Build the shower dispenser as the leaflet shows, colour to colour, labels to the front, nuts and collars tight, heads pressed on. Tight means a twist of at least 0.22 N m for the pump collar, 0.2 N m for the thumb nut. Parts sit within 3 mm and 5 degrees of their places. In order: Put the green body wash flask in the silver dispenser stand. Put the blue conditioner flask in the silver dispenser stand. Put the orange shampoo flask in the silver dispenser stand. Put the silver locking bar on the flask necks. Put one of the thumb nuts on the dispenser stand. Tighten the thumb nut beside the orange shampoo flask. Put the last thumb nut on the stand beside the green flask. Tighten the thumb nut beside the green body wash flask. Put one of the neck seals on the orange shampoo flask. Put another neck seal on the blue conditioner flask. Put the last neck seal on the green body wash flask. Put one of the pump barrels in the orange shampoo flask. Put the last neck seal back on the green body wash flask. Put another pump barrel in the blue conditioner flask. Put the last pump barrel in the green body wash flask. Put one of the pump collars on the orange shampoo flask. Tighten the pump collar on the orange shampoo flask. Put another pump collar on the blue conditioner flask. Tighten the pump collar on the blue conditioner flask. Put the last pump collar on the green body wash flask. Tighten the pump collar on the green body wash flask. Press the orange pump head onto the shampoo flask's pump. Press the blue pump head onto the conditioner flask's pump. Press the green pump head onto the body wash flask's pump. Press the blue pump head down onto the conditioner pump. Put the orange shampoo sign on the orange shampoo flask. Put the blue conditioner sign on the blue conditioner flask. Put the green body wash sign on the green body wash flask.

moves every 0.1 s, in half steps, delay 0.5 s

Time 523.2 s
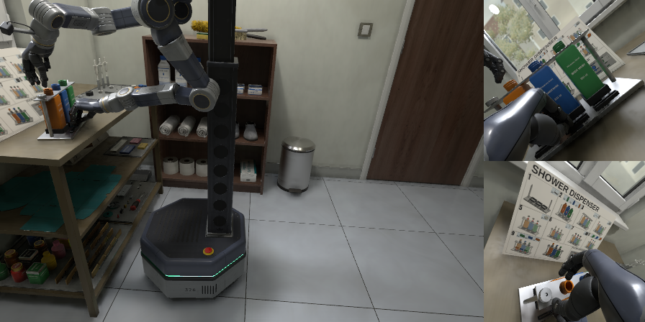C527 R329558504500600500414500551039t515520624i524573625m506574625r490540566l479539560e359514571 L342603527442582501582558500000t512452622i521451625m504448627r488453621l472451610e467566506

R475512603500468500500e527510626
R475510603502470500500e537504619
R475510603500470500500e548506612
R474510601500468500500e560510608
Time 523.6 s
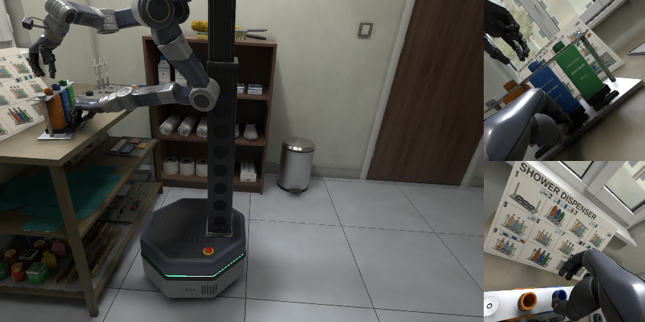C527 R322558527500600500404500529039t515520624i524573625m506574625r490540566l479539560e356516601 L341603527442582501582558500000t512452622i521451625m504448627r488453621l472451610e467565506

R472510601500468500500e564508596
R470510602500470500500e567508583
R471510604500470500500e566504571
R473510603500468500500e563502560
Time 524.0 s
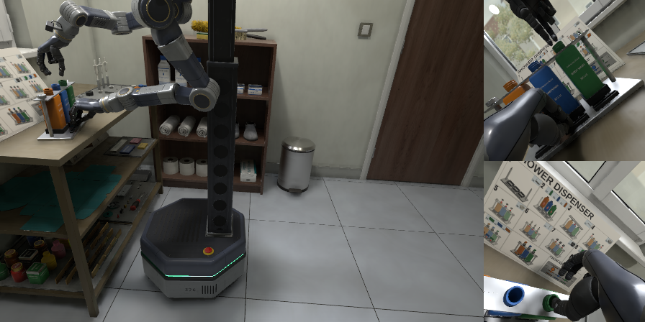C527 R316561550500600500400500505039t515520624i524573625m506574625r490540566l479539560e364518628 L341603527442582500582558500000t512452622i521451625m504448627r488453621l472451610e467566506

R472512601500468500500e555506544
R470512598500468500500e546506533
R470514598500468500500e535506523
R472516597502468502500e523512512
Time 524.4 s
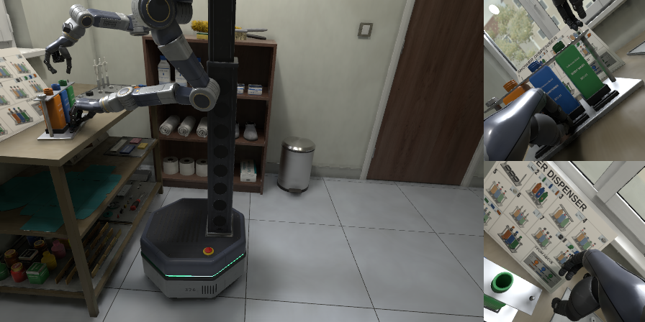C527 R310564573500600500402500481039t515520624i524573625m506574625r490540566l479539560e379520647 L341603527442582500582558500000t512452622i521451625m504448627r488453621l472451610e467565506

R474522599502468502500e514518503
R474530597500468500500e501520494
R475544591500468500500e486522483
R476556577502470502500e475520474
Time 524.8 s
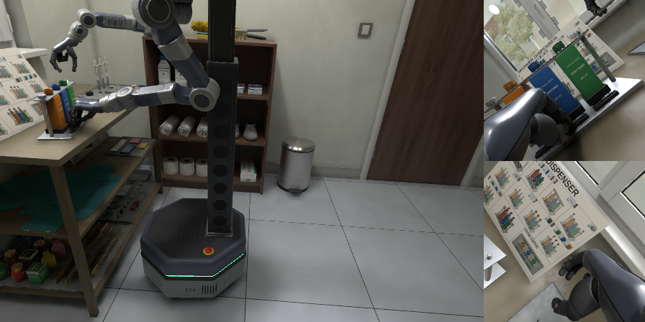C527 R303566595500600499409500458039t515520624i524573625m506574625r490540566l479539560e389521655 L341603527442582500582558500000t512452622i521451625m504448627r488453621l472451610e467566506

R484564556502478502500e475520472
R492564537502488500500e479522474
R496552521e488518481
R499536506e495514488
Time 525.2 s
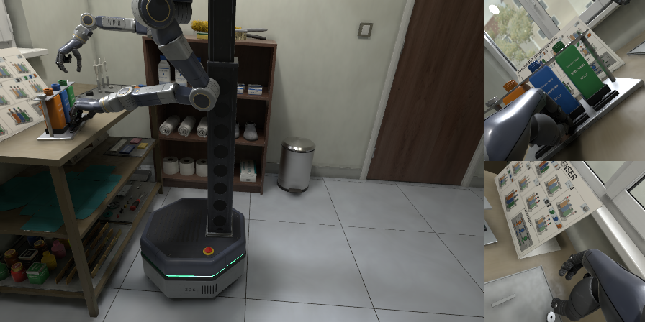C527 R297573617501600499422500438039t515520624i524573625m506574625r490540566l479539560e390525654 L341603527442582500582558500000t512452622i521451625m504448627r488453621l472451610e467566507

R500518500e497506494
hold
hold
hold
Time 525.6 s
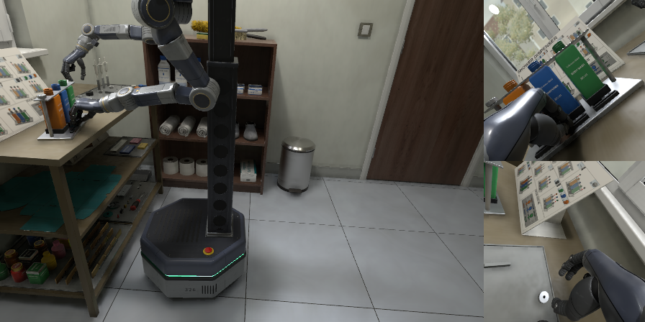C527 R293587629501600500431500428039t515520624i524573625m506574625r490540566l479539560e385530648 L341603527442582500582558500000t512452622i521451625m504448627r488453621l472451610e467565506

hold
R504518498
R506536497
R506544495
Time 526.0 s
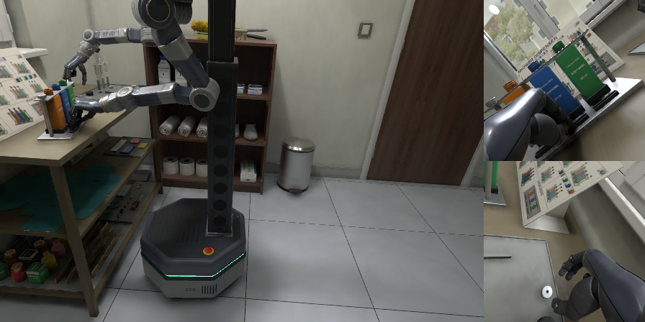C527 R293590629500600500431500428039t515520624i524573625m506574625r490540566l479539560e385530648 L341603527442582500582558500000t512452622i521451625m504448627r488453621l472451610e467565507

R504542496
R504534498
R502524500
R502518498
R502514496
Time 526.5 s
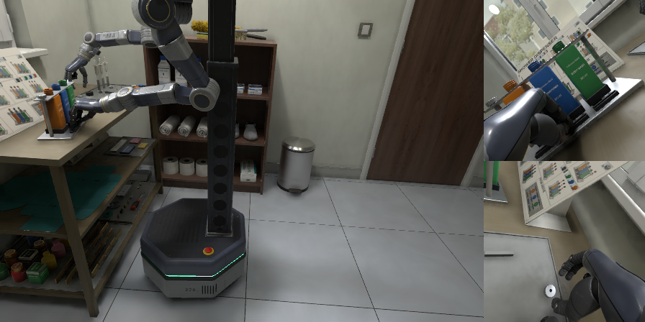C527 R294596629500600500431500428039t515520624i524573625m506574625r490540566l479539560e385533646 L341603527442582500582558500000t512452622i521451625m504448627r488453621l472451610e467565507

R502508498
hold
hold
hold
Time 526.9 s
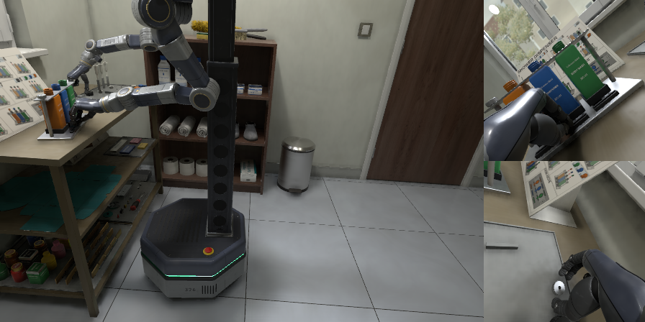C527 R294603629500600500431500428039t515520624i524573625m506574625r490540566l479539560e384536644 L341603527442582500582558500000t512452622i521451625m504448627r488453621l472451610e467565507

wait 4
Rt500509500i499493500m500492500
Rt500512500i499489500m500489500
Rt500508500i500492500m500492500
Rt501508498i500497499m500497499r500500499l500500499
Rt502519494i499493498m500492497r500500497l500500497
Rt503530488i498487496m499486494l501500497
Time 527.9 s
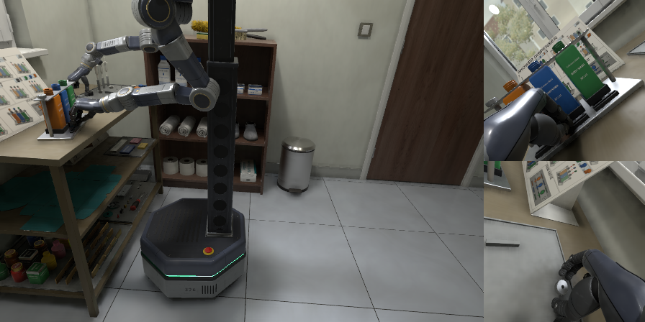C527 R294605629500600500431500428038t515520624i524573625m506574625r490540566l479539560e384537643 L341603527442582500582558500000t512452622i521451625m504448627r488453621l472451610e467565507

Rt503529488i498485495m499484493r500500497
Rt502525490i498486496r500500497l501501498
Rt501517494i498491497m500488495l501500498
R500496496i498492498r500500497l500500498
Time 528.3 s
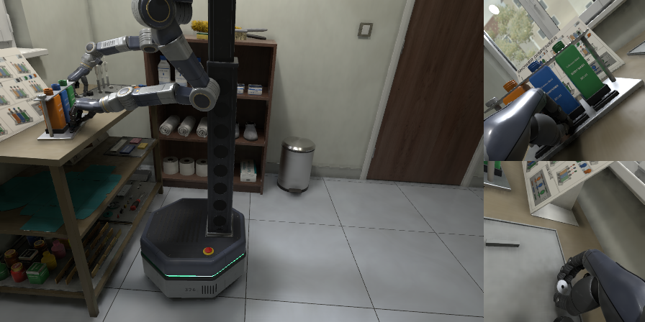C527 R294605629500600500431500428020t515530624i524564625m506566625r490540566l479539559e384537643 L341603527442582500582558500000t512452622i521451625m504448627r488453621l472451610e467565507

Rt500515495i499494498m501490496r500500497l500500498
R504488498t500513496i499495498m501491497l500500498
R508470495500498500500t500512496r500501497l500501498
R510456485500490502500t500512496m500492497l500501498e508484517
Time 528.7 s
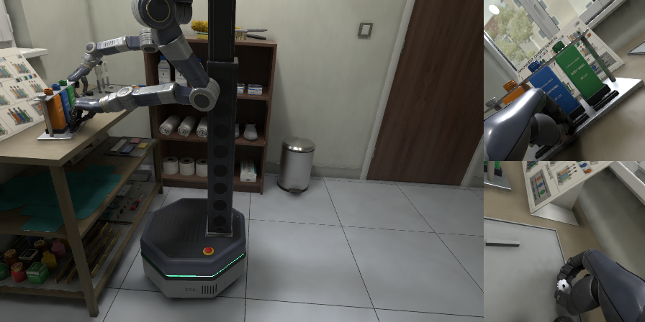C527 R294605629500600500431500428015t516533623i524562625m505565625r490540562l479540556e384537643 L341603527442582500582558500000t512452622i521451625m504448627r488453621l472451610e467565507

R515454470500480502500i499496499e500480516
R519454456500472500500t500513496i500495499r499501499l500501499
R522456443500466498500t500514496m500491497l500501499
R524456437500464500500
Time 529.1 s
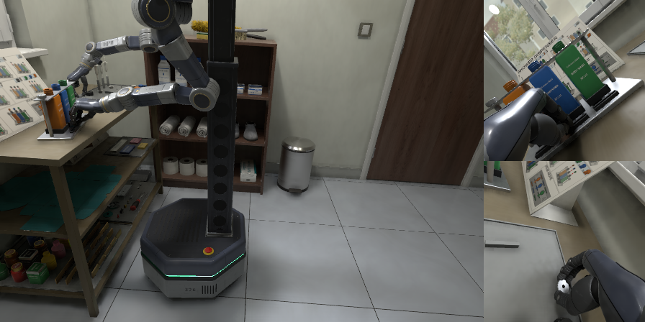C527 R294603629500600500431500428017t515532624i523562624m506565625r490540559l479540553e385536644 L341603527442582500582558500000t512452622i521451625m504448627r488453621l472451610e467565507

R525460431500464500500r500502499
R527460431500464498500
R527460431500462498500t501513496e479482490
R527460431500462500500t501512497i499496499e479482490
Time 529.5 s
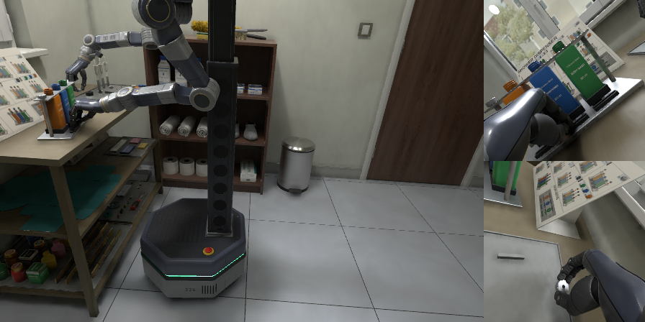C527 R298593621500600500444500417017t515532624i524562625m506565625r490541557l478541552e385532647 L341603527442582500582558500000t512452622i521451625m504448627r488453621l472451610e467565507

R527464431500464500500m499491497e476484486
R525462431498464500500t501511497e474484483
R525460431498464500500i499497499m499492497e467482477
R525460431500464500500t501510497m500493497e469480475
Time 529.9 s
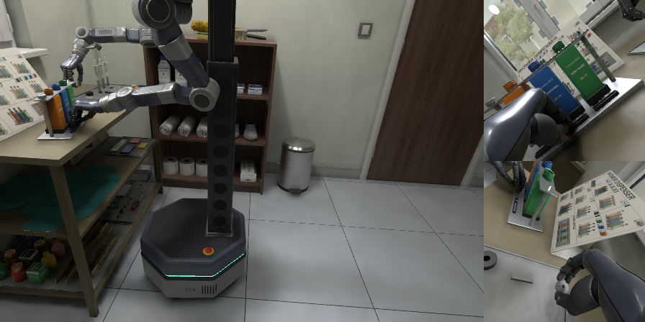C527 R303584607500600500469500405017t514532624i524562625m507566625r490543556l478542551e382530646 L341603527442582500582558500000t512452622i521451625m504448627r488453621l472451610e467565507

R525460433500464500500i499498499
R527462433500464498500t500509497
R529462435500464498500
R528462437500462500500t500511497i499496499
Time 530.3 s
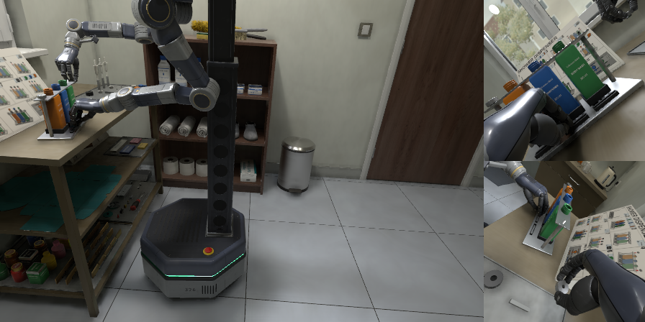C527 R308576592500600500497500400017t515531624i524562625m506565625r490543556l478542551e377526642 L341603527442582500582558500000t512452622i521451625m504448627r488453621l472451610e467565507

R524464439500464500500t500513496m500492497
R520470446500464500500t501514496i499495499e467476457
R517474456500464500500m500491497e472476459
R515478466500466500500e476478460
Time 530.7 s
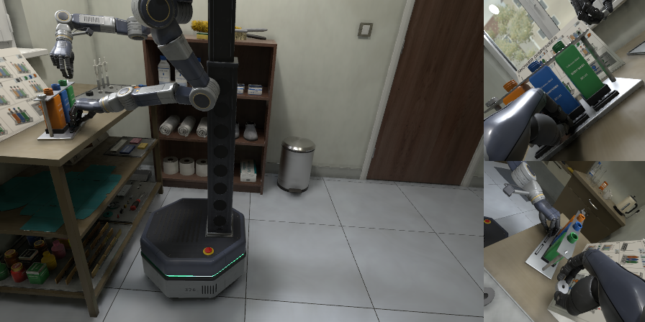C527 R314568577500600500525500403017t515531624i524562624m506565625r490543556l478542551e370522636 L341603527442582500582558500000t512452622i521451625m504448627r488453621l472451610e467565506

R511484473500472500500
R508490481500482500500
Rt500512497i500496499m500492497
hold
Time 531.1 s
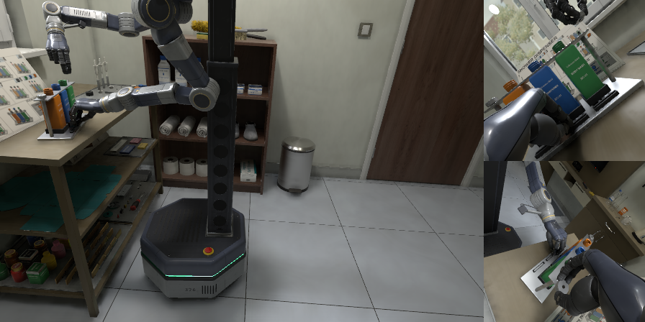C527 R319561565500600500551500414017t515531624i523562625m506565625r490543556l478542551e363517627 L341603527442582500582558500000t512452622i521451625m504448627r488453621l472451610e467565507

hold
Rt500511497i499497499
Rt500510497i499498499m500493497
R502500500t500509497
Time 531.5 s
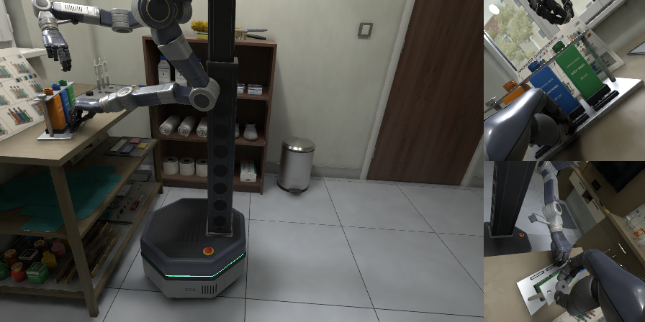C527 R321558560500600500566500425017t515532624i523562625m506565625r490543556l478542551e361515622 L341603527442582500582558500000t512452622i521451625m504448627r488453621l472451610e467565506

Rt500508497
R502500500t500509497
Rt500512497i499497499m499493497
Rt501515496i499496499m499492497
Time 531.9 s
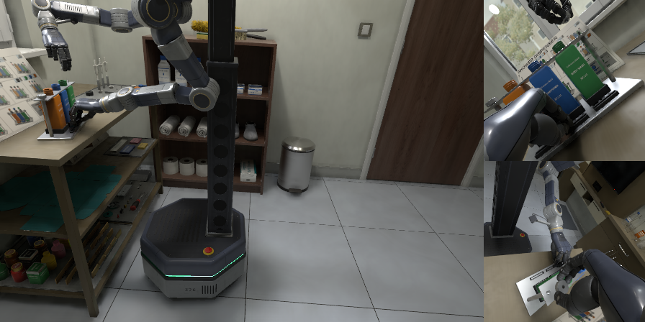C527 R321558560500600500566500425017t515531624i524562625m506565625r490543556l478542551e361515622 L341603527442582500582558500000t512452622i521451625m504448627r488453621l472451610e467565506

R502502500t501516495m499491496
R502518504t501515495
R503534508t500514496i499495499
R501534506
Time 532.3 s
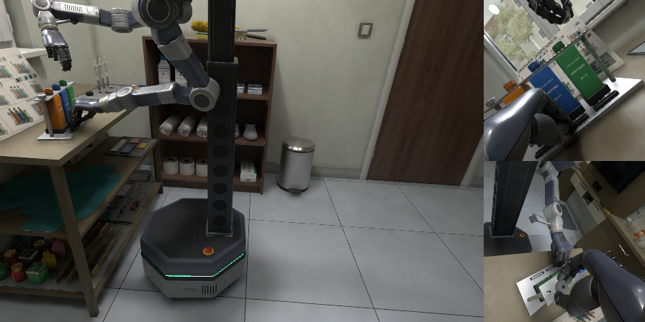C527 R321558560500600500566500425018t515531624i524562624m507565625r490543556l478542551e361515622 L341603527442582500582558500000t512452622i521451625m504448627r488453621l472451610e467565506

R500526502500498500500
R502512498t500512496m500491497
hold
Rt500511497i500497499m500492498
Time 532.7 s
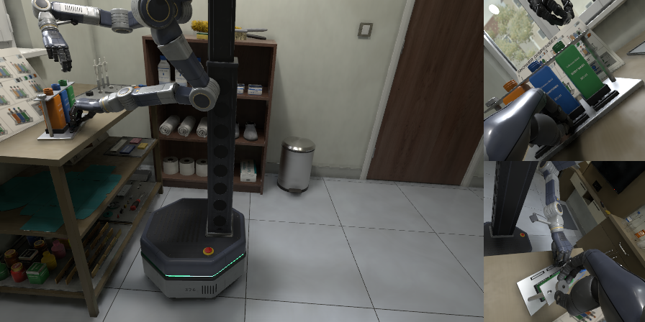C527 R321561561500600500566500425017t515532624i523562625m505565625r490543556l478542551e361517622 L341603527442582500582558500000t512452622i521451625m504448627r488453621l472451610e467565506

Rm500492497
R502500500
R502504500t500510497
R502506500i499498499m500493497
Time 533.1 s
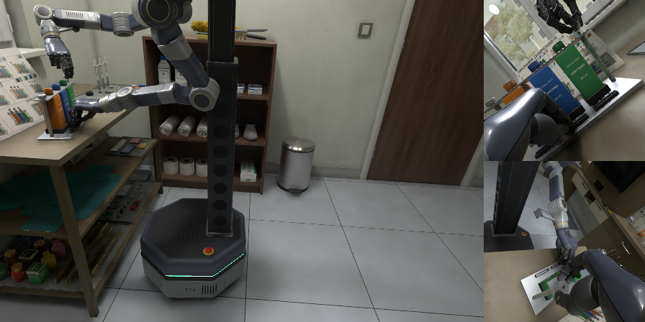C527 R321565561500600500566500425017t515532624i523562625m505565625r490543556l478542551e362519622 L341603527442582500582558500000t512452622i521451625m504448627r488453621l472451610e467565506

R502506500
R502508500
R502508500t500511497i500497499
R502506500t500512497i500496499m500491497
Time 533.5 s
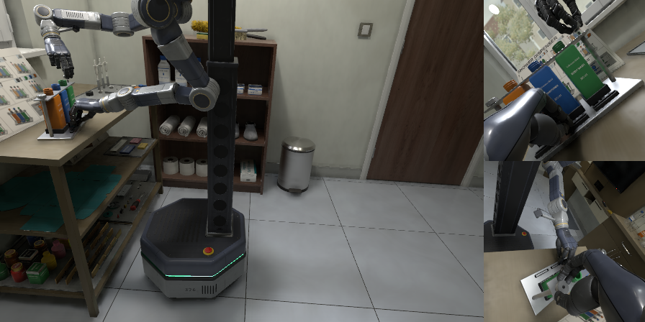C527 R321566561500600500566500425017t515531624i524562625m505565625r490543556l478542551e362519622 L341603527442582500582558500000t512452622i521451625m504448627r488453621l472451610e467565506

R502504500t500514495i499495498m500490496
Rt500515495i499494498
Ri499495499
Rt500513496i499496499
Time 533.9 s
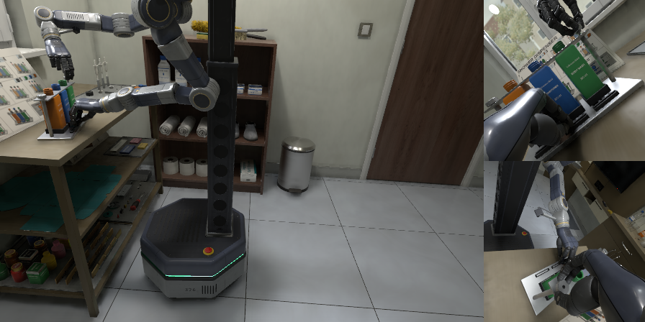C527 R321568561500600500566500425017t515531624i523562625m505565625r490543556l478542551e362520622 L341603527442582500582558500000t512452622i521451625m504448627r488453621l472451610e467565506

hold
Rt501515495i499495498m500489496
Rt500512497m500491497
Rt500504499i500499500m500497499
Rt500499500i500501500m500501500
Rt500498500i500503500m500502500
Rt500497500i500503500m500503500
Rt500496500i500504500m500504500
Rt500492500i500507501m500507500r500498504l500498504
R502500498t501493500i500507501m501505500l500499503
Rm501502500r500498507l501498506
Rr500500504
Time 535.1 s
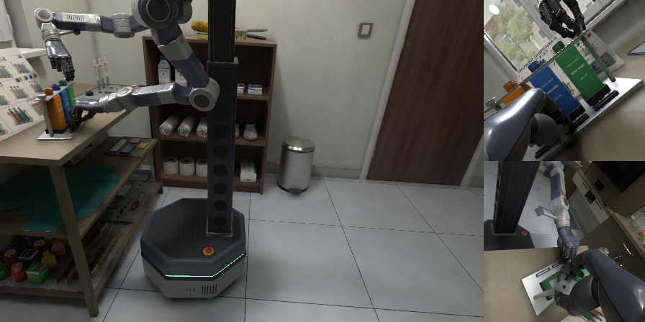C527 R321568561500600500566500425021t514530624i523564624m505567625r490543556l478542551e362521622 L341603527442582500582558500000t512452622i521451625m504448627r488453621l472451610e467565506

Rr500500504l500500503
R500498496500496500500r500500502l500500502
R497498494500488500500r500500502l500500502
R497498494500466500500r500500502e480478460
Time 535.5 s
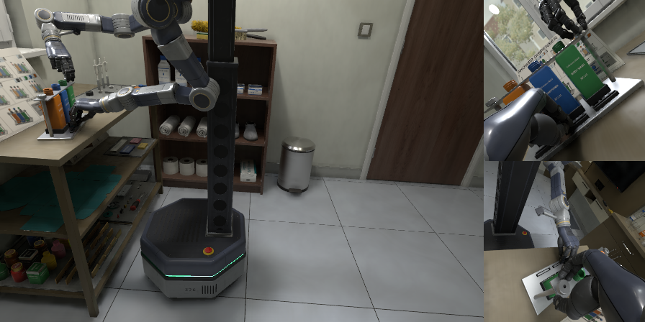C527 R321569561500600500566500425035t515522624i523571625m506574625r490541559l478540554e362521622 L341603527442582500582558500000t512452622i521451625m504448627r488453621l472451610e467565506

R500498498500446500500
R502496498500462500500i500501500r500499501
R502498498500486500500
R502500502
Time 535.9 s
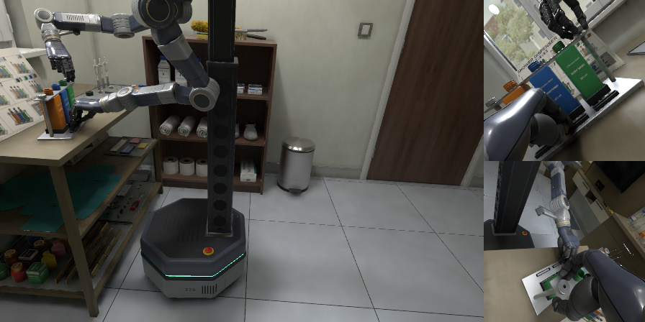C527 R321568561500600500568500427036t515521624i523572625m506573625r490541564l478539558e361520620 L341603527442582500582558500000t512452622i521451625m504448627r488453621l472451610e467565506

hold
Rt500503500i500496500m500496500
R502500498502504500500t500511500i500488500m500488500
R504502498502506502500
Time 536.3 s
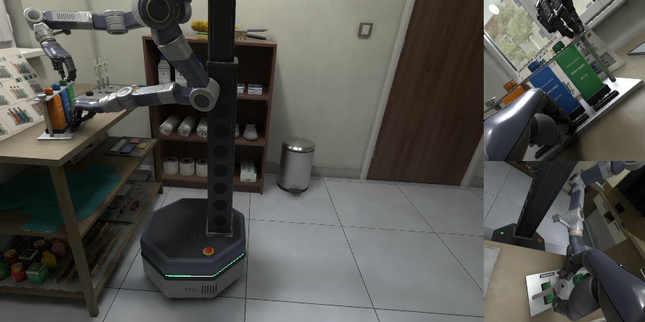C527 R320568560500600499585499448036t515521624i524573625m506573625r490540566l478539559e358517612 L341603527442582501582558500000t512452622i521451625m504448627r488453621l472451610e467565507

R502500500500510502500t500504499i500498499m500498499
R502498500500522500500t501512497i499495498m500496498r500501498l501500498
R502500500500554500500t503523492i498490496m499490495r500500497
R502500500500586500500t503527490i498487496m499487495r500500497l501500497e539528582
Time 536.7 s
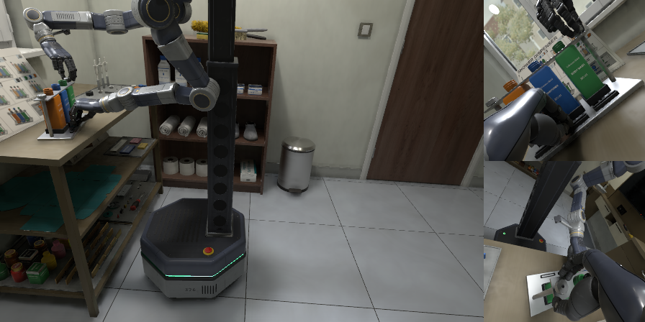C527 R320568561500600500586499448033t515523624i524571625m506571625r490540566l478539559e358517612 L341603527442582500582558500000t512452622i521451625m504448627r488453621l472451610e467565507

R502500500498600500500r500500497
R502500500498602500500t503527489i498485495m500486495r500500497l500500498e557532584
R502500498500602500500t504529488i498484495m500485494r500500497l500500498
R500500498500602500500r500500497l500501498e553512563
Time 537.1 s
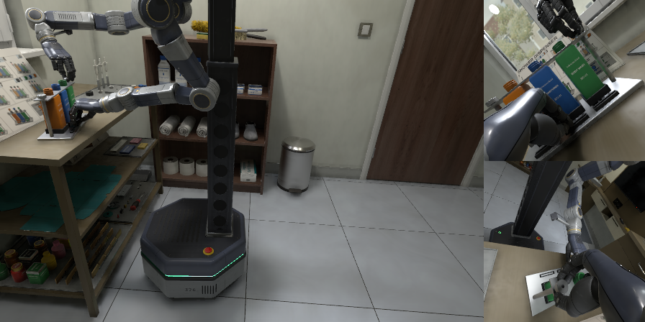C527 R320569560500600501577501436019t515530624i523564625m506564624r490540565l479539558e361520619 L341603527442582501582558500000t512452622i521451625m504448627r488453621l472451610e467565507

R500500498500596500500l500501498
R500500498500588502500t503528488i497486495m499487494r500501497l500501498
R500500500500586502500t503526489i497487495m499488495l500501498e520508518
R500502500498586500500t503525490i498488495m499489495l500501498
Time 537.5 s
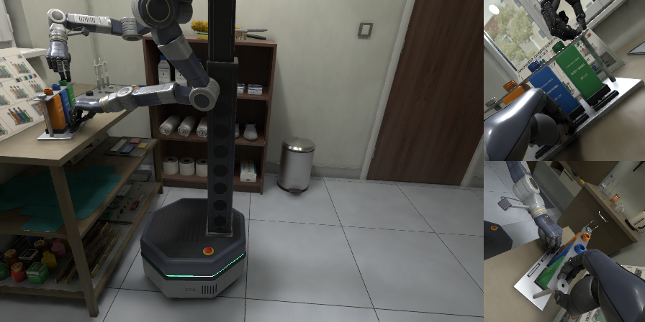C527 R320569561500600501513501401016t515532623i524563625m506564625r490540561l479539556e372526637 L341603527442582500582558500000t512452622i521451625m504448627r488453621l472451610e467565507

R500502500500588500500t503523491i498488496m499490496r499501499
R498502500502592500500l500501499
R498502500500598500500t503524491m500489496r500501499
R498500500500602500500r500501499e455514434
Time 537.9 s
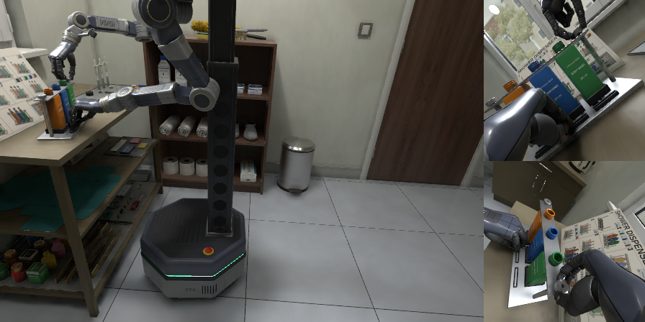C527 R321569560500600501445501416016t515532624i524563625m507563624r490541558l479541553e379526645 L341603527442582500582558500000t512452621i521451625m504448627r488453621l472451610e467565507

R498502502502602500500t502524491m500490496
R498502502502604500500e450508407
R498502502502596500500
R500502502504558500500
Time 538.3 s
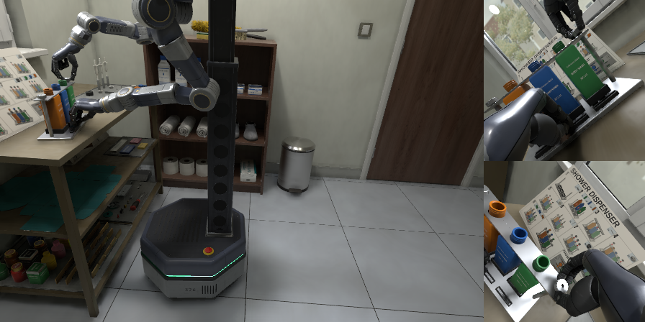C527 R321569560500600500405500469016t515531624i524563625m506563624r490542557l478542551e376530639 L342603527442582500582558500000t512452622i521451625m504448627r488453621l472451610e467565507

Rt503524491i498490496m500492496r500501500
hold
hold
R500500504502496498500t502516495i499493498m499494498
